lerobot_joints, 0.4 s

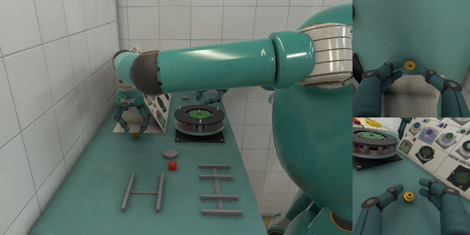R joints 30 78 -42 99 154 -33 -23, 473 -252 43, 40 82 -41, 91 -31 28, 32, tips 0 -25 145, 12 24 147, -12 24 146. L joints 87 42 -71 70 -92 80 68, 574 124 41, 0 -10 -100, 93 36 -4, 35, tips 0 27 145, 12 -25 147, -12 -26 146. Torso joints 462. Base. Camera 41 829 452, 43 -81 -39, -89 -46 0
{"right_j1.pos": 30.3, "right_j2.pos": 78.2, "right_j3.pos": -41.6, "right_j4.pos": 99.4, "right_j5.pos": 154.2, "right_j6.pos": -33.4, "right_j7.pos": -23.4, "right_grip.pos": 25, "right_thumb_x.pos": 0.0, "right_thumb_y.pos": -25.1, "right_thumb_z.pos": 145.5, "right_index_x.pos": 11.5, "right_index_y.pos": 24.0, "right_index_z.pos": 146.8, "right_middle_x.pos": -11.5, "right_middle_y.pos": 24.2, "right_middle_z.pos": 146.3, "left_j1.pos": 87.4, "left_j2.pos": 41.7, "left_j3.pos": -71.2, "left_j4.pos": 70.4, "left_j5.pos": -91.9, "left_j6.pos": 80.3, "left_j7.pos": 67.6, "left_grip.pos": 28, "left_thumb_x.pos": 0.0, "left_thumb_y.pos": 26.6, "left_thumb_z.pos": 145.4, "left_index_x.pos": 11.5, "left_index_y.pos": -25.4, "left_index_z.pos": 146.7, "left_middle_x.pos": -11.5, "left_middle_y.pos": -25.6, "left_middle_z.pos": 146.5, "t1.pos": 462.0, "forward.pos": 0.0, "left.pos": 0.0, "turn_left.pos": 0.0}

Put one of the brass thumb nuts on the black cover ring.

{"right_j1.pos": 30.7, "right_j2.pos": 73.7, "right_j3.pos": -39.7, "right_j4.pos": 93.2, "right_j5.pos": 149.4, "right_j6.pos": -41.6, "right_j7.pos": -23.5, "right_grip.pos": 25, "right_thumb_x.pos": 0.0, "right_thumb_y.pos": -25.1, "right_thumb_z.pos": 145.4, "right_index_x.pos": 11.5, "right_index_y.pos": 24.1, "right_index_z.pos": 146.7, "right_middle_x.pos": -11.5, "right_middle_y.pos": 24.3, "right_middle_z.pos": 146.2, "left_j1.pos": 87.5, "left_j2.pos": 41.7, "left_j3.pos": -71.2, "left_j4.pos": 70.5, "left_j5.pos": -91.9, "left_j6.pos": 80.3, "left_j7.pos": 67.6, "left_grip.pos": 28, "left_thumb_x.pos": 0.0, "left_thumb_y.pos": 26.6, "left_thumb_z.pos": 145.5, "left_index_x.pos": 11.5, "left_index_y.pos": -25.6, "left_index_z.pos": 146.3, "left_middle_x.pos": -11.5, "left_middle_y.pos": -25.9, "left_middle_z.pos": 146.5, "t1.pos": 461.8, "forward.pos": 0.0, "left.pos": -0.1, "turn_left.pos": 0.0}
